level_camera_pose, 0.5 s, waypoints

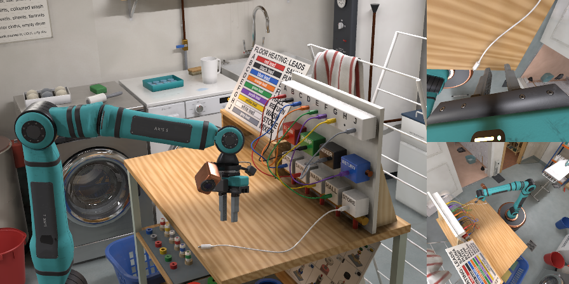R 11 827 1494, -4 93 -36, 78 -19 -59, 29. Camera 932, -2 37 93, 100 4 0
R503707623496593464578481441029

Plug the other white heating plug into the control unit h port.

R490717624465593489527498404029
